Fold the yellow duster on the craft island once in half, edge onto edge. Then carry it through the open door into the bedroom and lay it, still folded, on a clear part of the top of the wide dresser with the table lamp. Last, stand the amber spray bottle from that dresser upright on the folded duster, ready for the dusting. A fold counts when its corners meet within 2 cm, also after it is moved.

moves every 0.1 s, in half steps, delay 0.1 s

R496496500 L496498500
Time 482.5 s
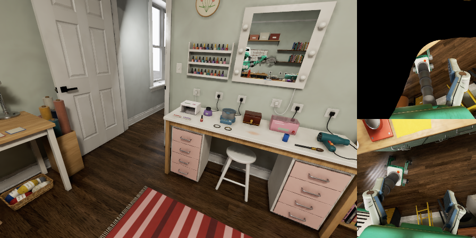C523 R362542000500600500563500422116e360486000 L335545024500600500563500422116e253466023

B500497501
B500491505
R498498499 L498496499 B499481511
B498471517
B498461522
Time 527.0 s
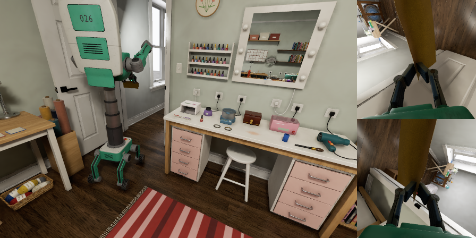C523 R373583718515561578511421560004e415484684 L337583724514562577488579440004e284484709

B540525479
B547528475
B553531472
B557533470
B560535468
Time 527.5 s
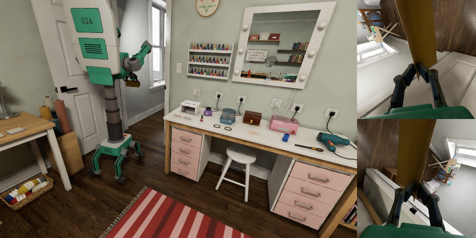C523 R372583743522562576517421559004e411484704 L337583753522562576482579441004e283484740

B562535468
B561535468
B560534469
B556533470
B552531472
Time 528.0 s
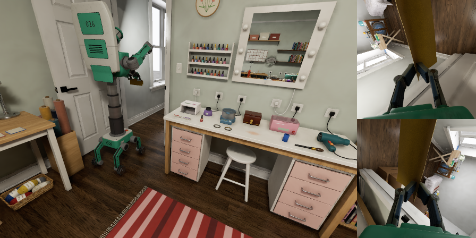C523 R375583769530562573523421557004e411483729 L341583783529562573476578443004e287484780

B546528475
B540524479
B532519483
B523514488
B514508492
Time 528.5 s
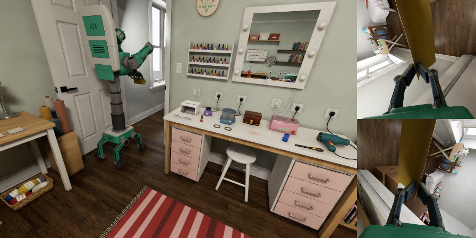C523 R378584788535562570527421556004e411483744 L345584804534562570472578444004e292484804

hold
hold
hold
hold
hold
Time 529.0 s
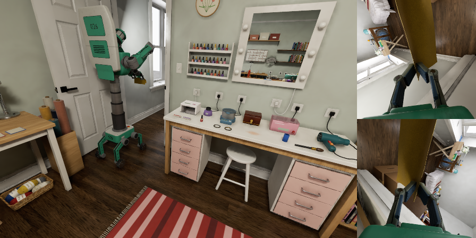C523 R379583788536561570527421555004e412483745 L347583804535562571472579445004e292484805

hold
hold
hold
hold
hold
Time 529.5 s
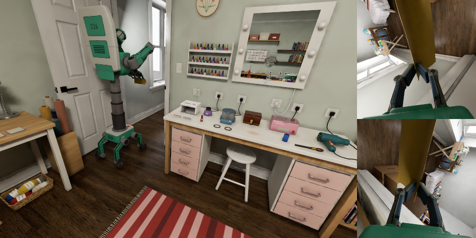C523 R379583788536562570527421555004e411483745 L346583804535562570472579445004e292484806

hold
hold
hold
hold
hold
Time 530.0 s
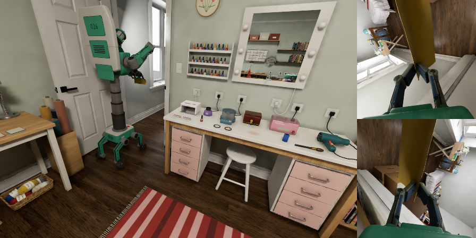C523 R379583788536562570527421555004e411483745 L346583804535562570472579445004e292484805

hold
hold
hold
hold
hold
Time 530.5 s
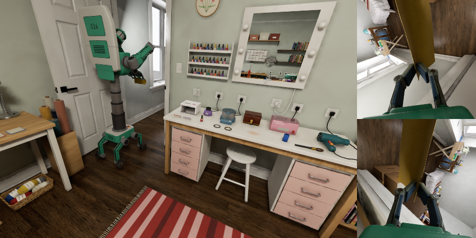C523 R379583788536562570527421555004e411483745 L346583804535562570472579445004e292484805

B502500500
B505501500
B510501500
B514501500
B518501500
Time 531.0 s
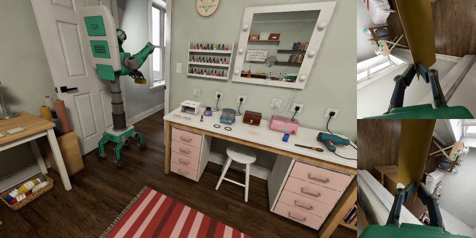C523 R381583792536562570527421555004e413483749 L348583808535562570472579445004e293484809

B522501500
B526501499
B530501499
B533502500
B537502500
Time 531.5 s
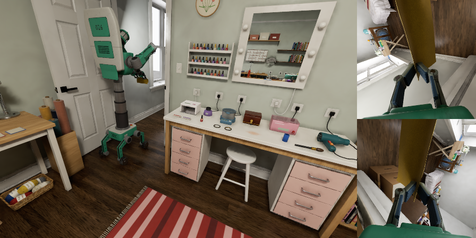C523 R386583804536562570527421555004e419483761 L354583820535562570472579445004e299484822

B541502499
B545502499
B547503500
B551503500
B554503499
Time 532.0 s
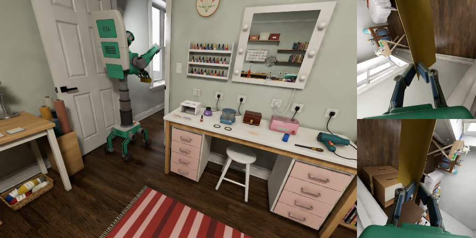C523 R396583825536562570527421555004e428483783 L363583842535562570472579445004e309484843

B557502499
B559503499
B563503499
B565503499
B567503499
